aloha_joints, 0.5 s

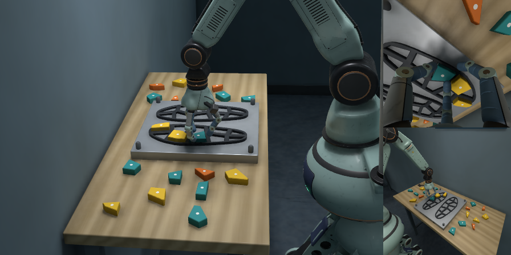R joints 7 19 122 1 32 -15, 393 -50 75, 1 0 -100, 99 12 1, 46, tips 0 -31 146, 26 16 146, -27 15 146. Torso joints 291. Base. Camera 235 1233 784, 12 -87 -47, -99 -12 -4
[0.119, 0.336, 2.123, 0.019, 0.558, -0.256, 0.32, 0.000, -0.031, 0.146, 0.026, 0.016, 0.146, -0.027, 0.015, 0.146, 0.291, 0.000, 0.000, 0.000]

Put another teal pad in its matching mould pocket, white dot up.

[-0.183, 0.327, 2.140, -0.048, 0.560, 0.791, 0.35, 0.000, -0.033, 0.146, 0.028, 0.016, 0.146, -0.028, 0.017, 0.146, 0.291, 0.000, 0.000, 0.000]
